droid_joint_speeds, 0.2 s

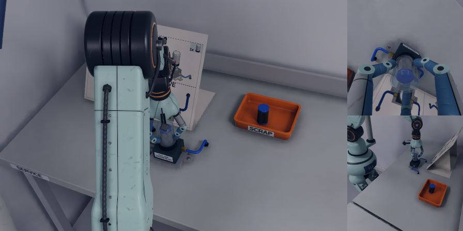R joints -21 24 107 -4 42 -68, 429 172 95, 0 0 -100, -4 100 0, 44, tips 0 -30 146, 28 13 146, -24 18 146. Torso joints 280. Base. Camera -215 -246 917, 61 37 -70, 43 -90 -10

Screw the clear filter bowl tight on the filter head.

[-0.02, 0.00, 0.01, -0.02, -0.01, 0.70, 0.79, 0.000, 0.000, 0.000, -0.003, 0.005, -0.002, -0.007, -0.003, 0.000, 0.000, 0.000, 0.000, 0.00]
